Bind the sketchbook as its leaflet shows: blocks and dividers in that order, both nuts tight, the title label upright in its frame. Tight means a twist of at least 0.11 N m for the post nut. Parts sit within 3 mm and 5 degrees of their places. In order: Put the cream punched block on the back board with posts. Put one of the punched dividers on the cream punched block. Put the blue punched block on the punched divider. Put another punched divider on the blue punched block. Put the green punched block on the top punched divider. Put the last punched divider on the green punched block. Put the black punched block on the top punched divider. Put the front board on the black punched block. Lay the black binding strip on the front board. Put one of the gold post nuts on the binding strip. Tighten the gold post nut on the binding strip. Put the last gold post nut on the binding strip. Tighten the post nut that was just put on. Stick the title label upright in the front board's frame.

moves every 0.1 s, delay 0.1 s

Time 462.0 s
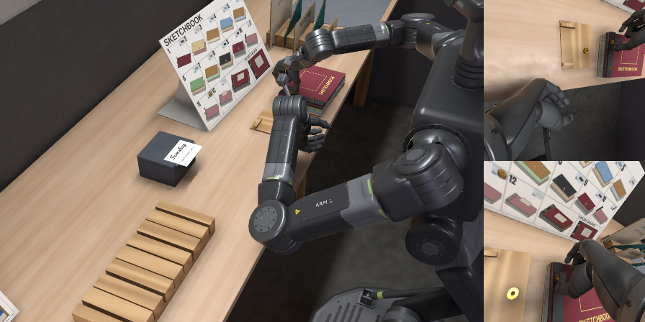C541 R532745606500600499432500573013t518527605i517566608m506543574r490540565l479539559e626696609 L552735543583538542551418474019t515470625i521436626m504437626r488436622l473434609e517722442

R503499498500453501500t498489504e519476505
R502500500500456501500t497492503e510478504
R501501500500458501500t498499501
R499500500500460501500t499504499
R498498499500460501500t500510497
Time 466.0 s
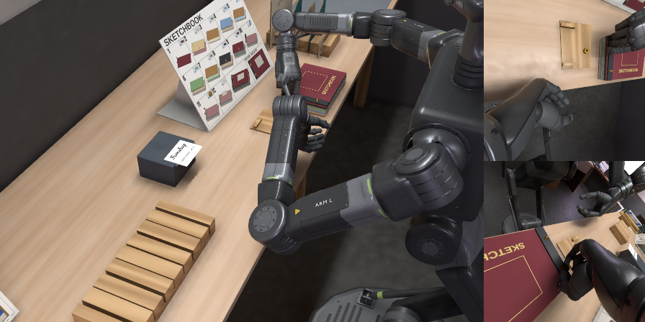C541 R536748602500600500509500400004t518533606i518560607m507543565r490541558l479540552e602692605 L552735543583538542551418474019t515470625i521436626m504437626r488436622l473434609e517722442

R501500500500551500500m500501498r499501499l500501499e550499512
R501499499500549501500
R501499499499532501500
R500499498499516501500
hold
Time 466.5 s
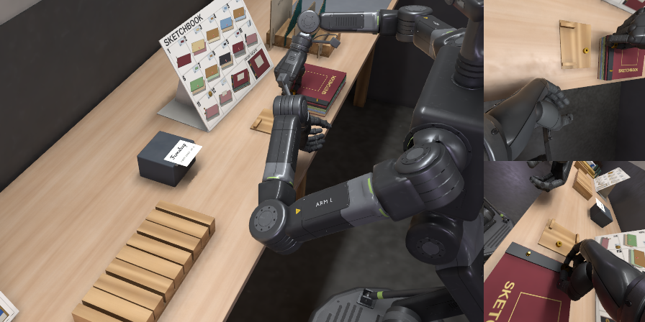C541 R536748602501600500441501419004t517534606i518560607m507545562r490542556l478542551e622692610 L553735543583538542551418474019t515470625i521436626m504437626r488436622l473434609e517722442

hold
hold
R500499499501517500500
R501499499501534500500
R501499499500540500500
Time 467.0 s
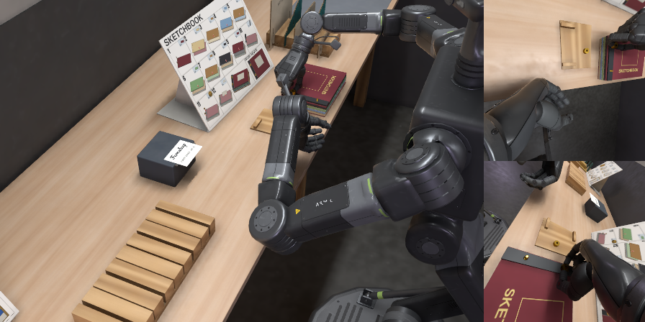C541 R536748602501600500431501428004t518533606i518559607m507545562r490542556l478542551e626691610 L552735543583538542551418474019t515470625i521436626m504437626r488436622l473434609e517722442

R501499499500537500500
R501499499500533500500e517490501
R500498499500527501500
R500498498500517501500
R500499498500508500500
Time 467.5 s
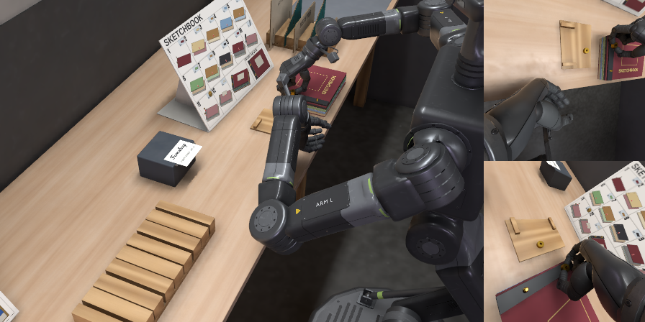C541 R537748602501600500402501482004t517534606i518559607m507545562r490542556l478542551e636687611 L552735543583538542551418474019t515470625i521436626m504437626r488436622l473434609e517722442

hold
hold
R500499499500513500500
R500499499500526500500
R501499498500532500500
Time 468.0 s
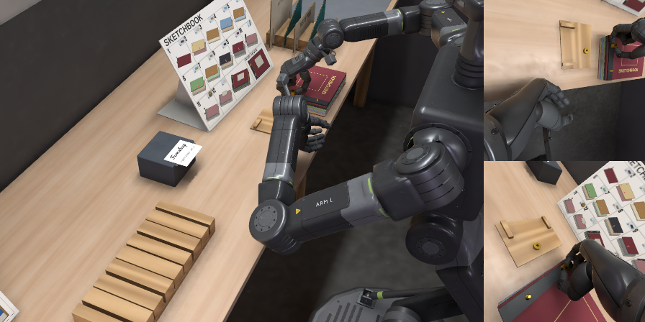C541 R537748602501600499400501495004t517534606i518559607m507545562r490542556l478542551e637687611 L552735543583538542551418474019t515470625i521436626m504437626r488436622l473434609e517722442

R501499498500534500500
R500499499501537499500
R500499499501537499500
R500499499501526500500
R500499499500512500500
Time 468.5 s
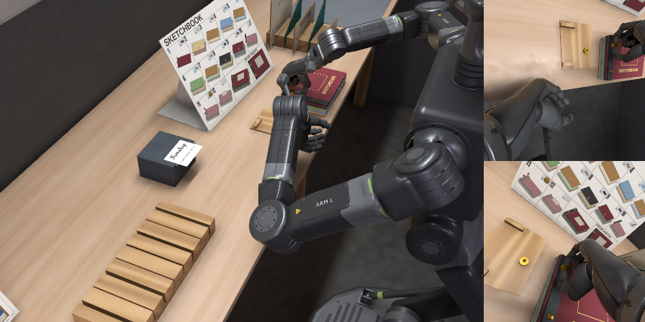C541 R537748602501600499416501554004t517534606i518560607m507545562r490542556l478542551e633690611 L553735543583538542551418474019t515470625i521436626m504437626r488436622l473434609e517722442

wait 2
Rt501506497i501494497r500501500
Rt500502499i500498499
Rt500499500i500501500r500499500
Rt500498500i500501500r500499500
Rt500498501i500502500
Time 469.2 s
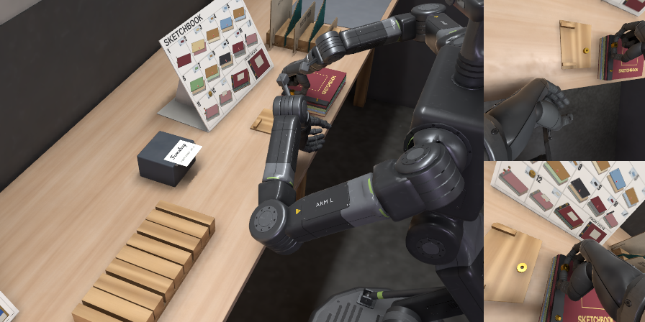C541 R537748602500600499422501563006t517532606i518561607m507545562r490541556l478542551e632691611 L553735543583538542551418474019t515470625i521436626m504437626r488436622l473434609e517722442

R500499499t500497501i500502500
Rt500496500i500504500
hold
Ri499502500m500499505r500499504l500499501
Rm500498507l501498505
R500498499m500499508r500499507l500499504
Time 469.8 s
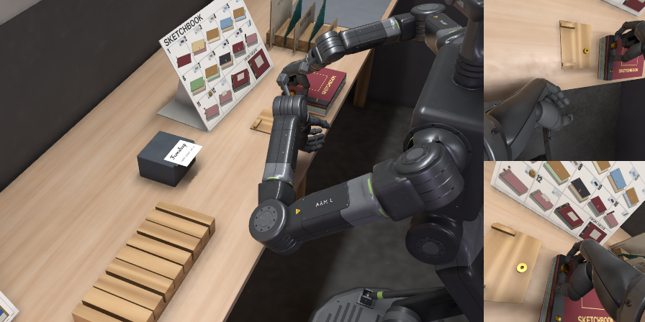C541 R537748602501600499422501563012t517528606i518565607m507545563r490541557l478541551e632691611 L552735543583538542551418474019t515470625i521436626m504437626r488436622l473434609e517722442

R500495499i500501500m500500506l500499503e500495501
R500491499501497500500m500500504r500500504l501498503
R500490499500481500500m500500503r500500502l501498503
R500491498500464500500r500500502
R501493500500458500500e517485502
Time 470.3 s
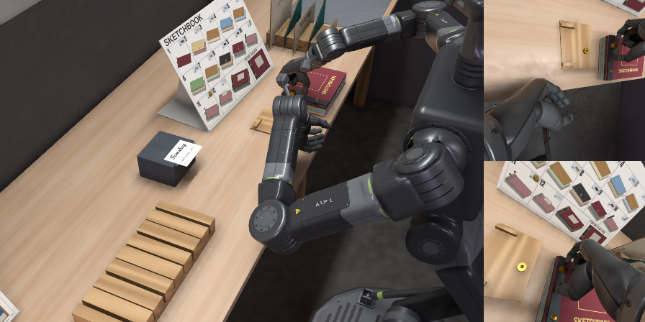C541 R537746602501600499416501554012t517528606i517566607m507543573r490540565l479538557e633689611 L552735543583538542551418474019t515470625i521436626m504437626r488436622l473434609e517722442

R501496499500458500500l500501501
R499498499499460501500
R499498499499461501500l500501501
R499499499500461501500
R499499499500459501500
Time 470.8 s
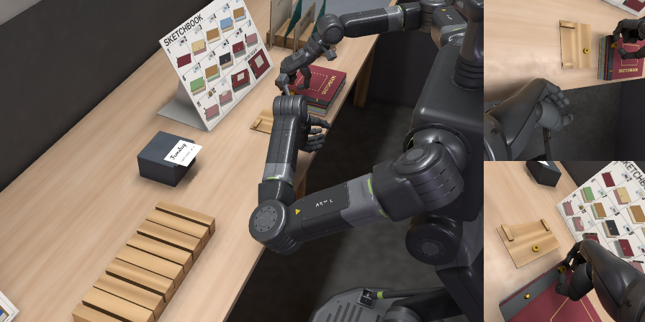C541 R537744602502600500401502483012t517528606i517566607m507543574r490540566l479539559e636685611 L552735543583538542551418474019t515470625i521436626m504437626r488436622l473434609e517722442

R499499498500456500500
R500498498500451500500
R500498498500447500500
R500498498500446500500e450505492
R500499497500446500500
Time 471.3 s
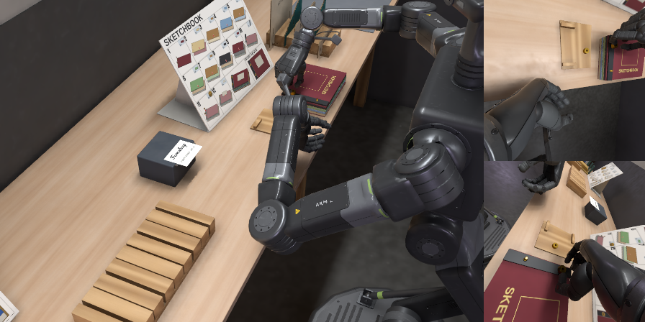C541 R536744602501600500445501416012t517528606i517566607m507543574r490540566l479539559e621690610 L552735543583538542551418474019t515470625i521436626m504437626r488436622l473434609e517722442

R500499497500448500500e450495487
R501499498501456500500
R501498499501474500500
R502499499501489499500
hold
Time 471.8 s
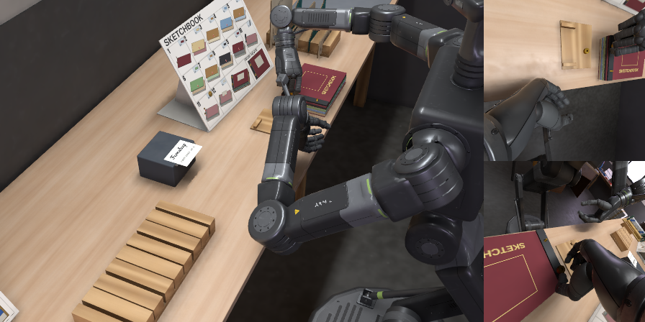C541 R536744601499600500521500402012t517528606i517566607m507543574r490540566l479539559e600689605 L552735543583538542551418474019t515470625i521436626m504437626r488436622l473434609e517722442

R500499499501499500500
R500499499
hold
hold
hold
R500502499t500501500i500499500
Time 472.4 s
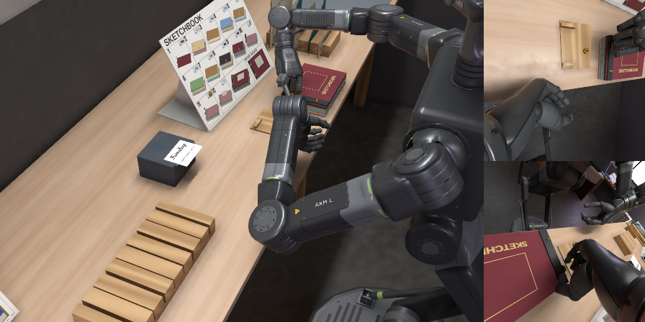C541 R536744602500600501524501403012t517528606i517566607m507543574r490540566l479539559e599689605 L552735543583538542551418474019t515470625i521436626m504437626r488436622l473434609e517722442

R500505499500500499500t501504499i501497499m500500499r500500499l500500499
R500507498t500501500i500499500m499500500r500501500l501500500
R501507498t500504499i500496499m500500499r500500499l501500499
R501504499t500499500i500499500m500500501r500500501l500500501
R501501499t500503499i500497499m500500498r500500499l500500499
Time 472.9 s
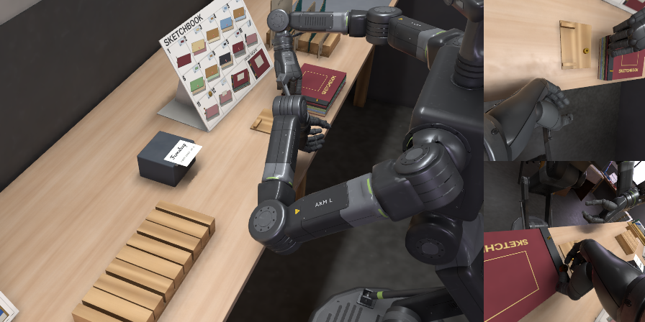C541 R536747601501600500524500403009t517530606i518564607m506543574r490540565l479539559e599690604 L552735543583538542551418474019t515470625i521436626m504437626r488436622l473434609e517722442

Rt500502501i500497501m500500501r500500501l500500501
Rt500503501i500496501
Rt500498501i500496501
Rt500501499i500499499
Rt501505497i501496497m500500498r500500498l500500498
Rt501509496i501493496m500500497r500500497
Rt501509496m500500497r500500497l501500497
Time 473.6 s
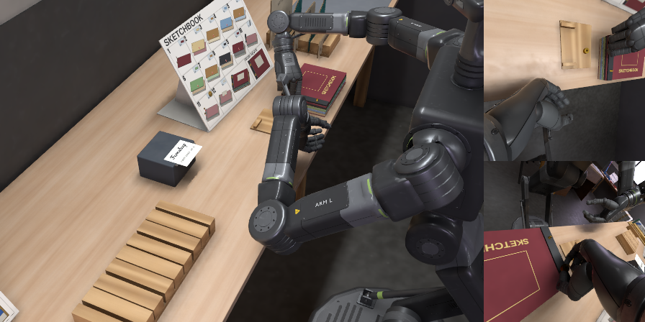C541 R536748602501600501524500403004t517532606i518560607m507543573r490540565l479539558e599690604 L552735543583538542551418474019t515470625i521436626m504437626r488436622l473434609e517722442

R500498499500503500500t501509497i502491496m500500497r500500497
R500499499500524500500m500500497r500500497l501501498
R500499500500546500500m500500497r500500497l500500498e543501514
R501498500500558501500t501509496m500500497r500500497l500500498
R501498500500560501500
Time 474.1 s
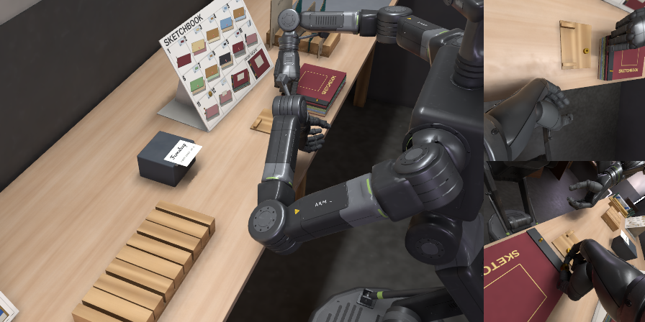C541 R536748602501600500481501402003t517533606i519559607m507543568r490540561l479540555e607691607 L552735543583538542551418474019t515470625i521436626m504437626r488436622l473434609e517722442

R501498500500557501500m500500497r500501497l500501498e553491509
R501498499500554501500
R501498499500549501500
R501498499499543501500m500501498r500501498l500501498
R501498498500538501500
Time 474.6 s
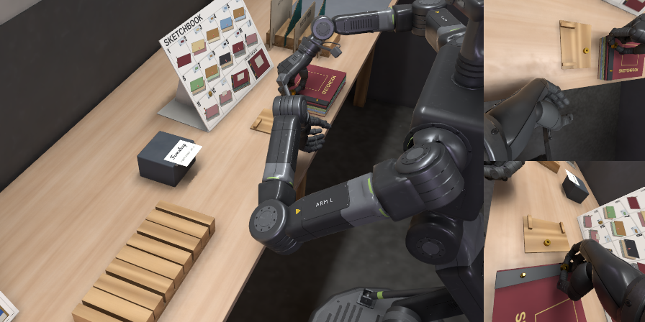C541 R536748602501600500409501459003t517534606i519559607m507543565r490541558l479540552e632687611 L552735543583538542551418474019t515470625i521436626m504437626r488436622l473434609e517722442

R501498498500535501500
R501498498500532500500m500501499r499502499l500501500
R501499498500529500500
R501499498500530500500
R501498498500533500500
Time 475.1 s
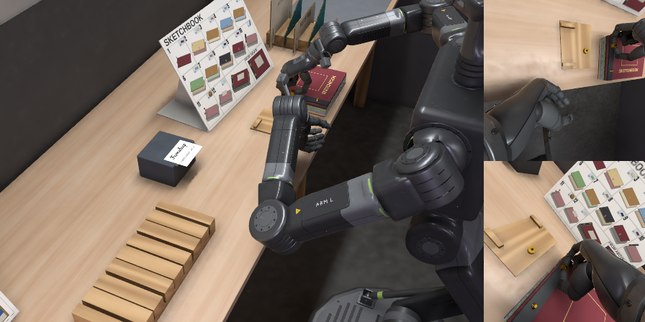C541 R537748602500600499401500516004t517534606i519560608m507545563r490543556l478542551e637685611 L552735543583538542551418474019t515470625i521436626m504437626r488436622l473434609e517722442

R501498498501537500500e486505500
R500498498501541500500
R500498498501533500500
R500498499500518500500
R500498499500507499500
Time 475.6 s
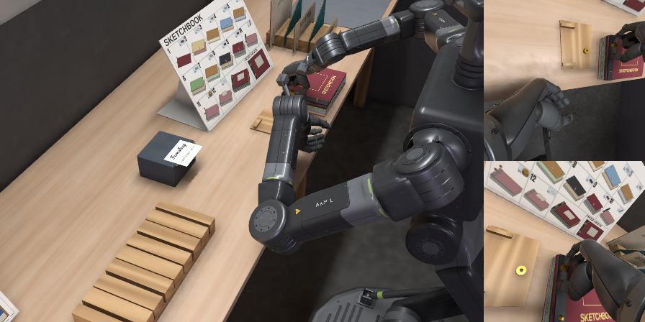C541 R537748602499600499428500569004t517534606i519559608m507545563r490543556l478542551e631688611 L552735543583538542551418474019t515470625i521436626m504437626r488436622l473434609e517722442

hold
hold
hold
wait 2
Rt503509496
hold
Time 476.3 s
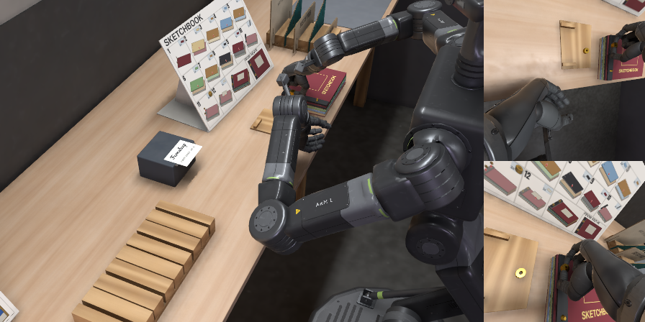C541 R537748602500600499430500572004t517534606i519559608m507545563r490543556l478542551e629689611 L552735543583538542551418474019t515470625i521436626m504437626r488436622l473434609e517722442

hold
Rt501506497i500495497
Rt500501499i500499499
Rt499499500i500501500
Rt500498500i501501500
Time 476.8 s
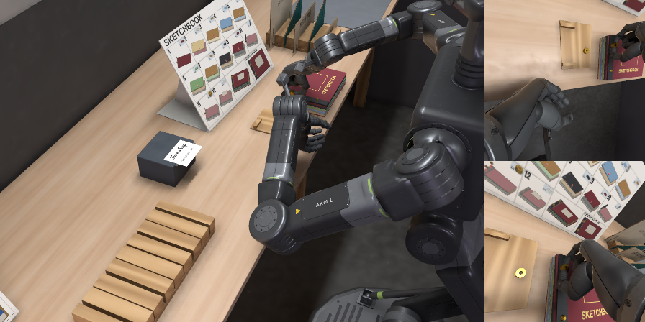C541 R537748602500600499430500572004t517533606i518560608m507545563r490543556l478542551e629689611 L552735543583538542551418474019t515470625i521436626m504437626r488436622l473434609e517722442

Rt500498500i500501500
R500499499t500497500i500502500
Rt500495501i500504500
Rt500496500
Rt500499500i499503500m500499505r500499502l500500502
Rm500498507r500498506l501498505
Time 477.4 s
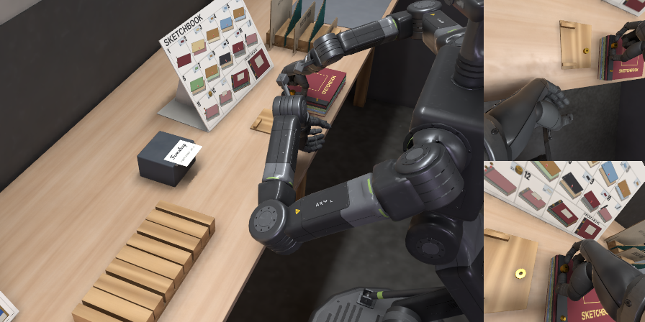C541 R537748602500600499430500572013t517527607i519565608m507545563r490543556l478542551e629689611 L552735543583538542551418474019t515470625i521436626m504437626r488436622l473434609e517722442

R500497499m500498508r500499504l501496505
R500494499m500500506r501497504l501498505
R500491499500494500500m500501504r500498504l500500503
R500490499500475500500m500501503l500500503
R501491499500458500500r500500502e524482502
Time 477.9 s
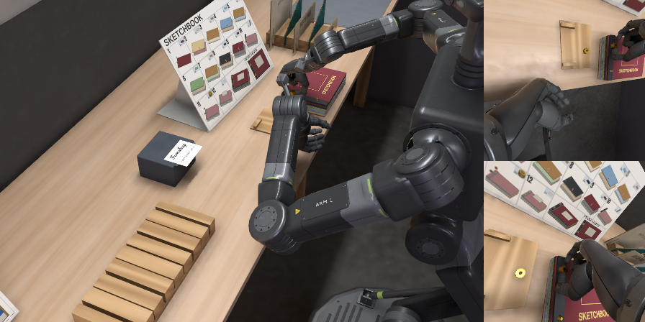C541 R537745602500600499425501567012t517528607i518566608m507544573r490539563l478539558e629688611 L552735543583538542551418474019t515470625i521436626m504437626r488436622l473434609e517722442

R501494500500455501500r500501502
R500496500500458501500
R499498499500461501500
R499498499500462501500
R499499499500463500500
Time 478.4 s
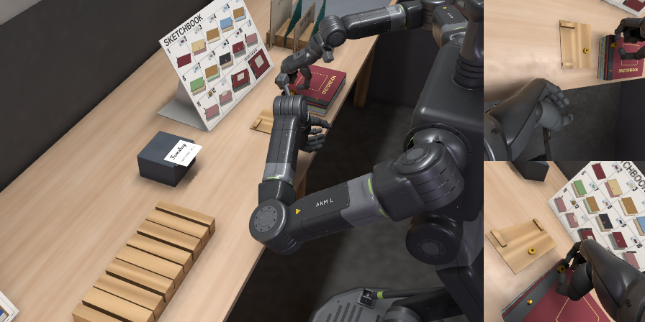C541 R537744602500600500400500498012t517528607i518566608m507544574r490540566l478539559e637683612 L553735543583538542551418474019t515470625i521436626m504437626r488436622l473434609e517722442

R499499499500461500500
R500499498500459500500e479504500
R500498498500454500500
R499498498500450500500
R500500497500445500500
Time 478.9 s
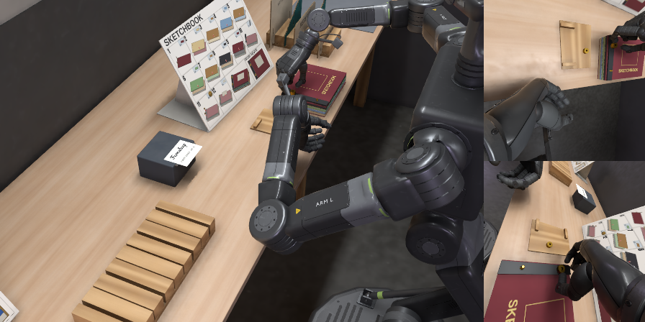C541 R536744603501600500429501430012t517528607i518566608m507544574r490540566l478539559e628685612 L553735543583538542551418474019t515470625i521436626m504437626r488436622l473434609e517722442

R500499497500444500500e447504491
R500498497500444500500
R501498498500449500500
R501498498501465499500
R501499499501482499500
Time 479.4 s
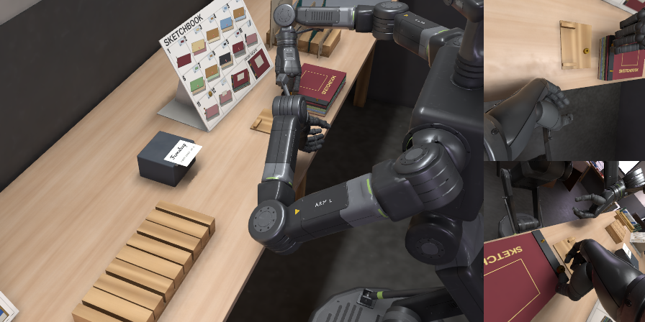C541 R536744602500600499515499401012t517528607i518566608m507544574r490540566l478539559e603688607 L552735543583538542551418474019t515470625i521436626m504437626r488436622l473434609e517722442

hold
R502499499501498500500
hold
hold
hold
